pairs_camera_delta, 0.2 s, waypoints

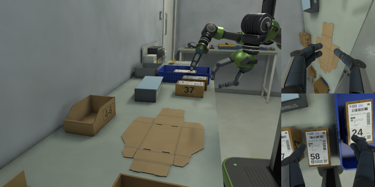R 324 -167 1334, -32 86 39, 31 -30 90, 119, tips 0 -69 145, 12 67 147, -12 67 147. L 301 -50 837, -68 63 38, 70 72 5, 29, tips 0 23 145, 12 -23 147, -12 -23 146. Base. Camera 374, -1 -95 -30

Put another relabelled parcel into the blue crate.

R: position x=+9 y=+29 z=-40 rotation rx=-0.4 ry=+0.0 rz=+0.2 grip=+1 thumb thumb_x=+0 thumb_y=+0 thumb_z=+0 index index_x=+0 index_y=+0 index_z=+0 middle middle_x=+0 middle_y=+0 middle_z=+0 | L: position x=+0 y=+0 z=+0 rotation rx=-0.2 ry=+0.4 rz=-0.3 grip=+1 thumb thumb_x=+0 thumb_y=+0 thumb_z=+0 index index_x=+0 index_y=+0 index_z=-1 middle middle_x=+0 middle_y=+0 middle_z=+0 | base forward=+0 left=+0 turn_left=+0.0
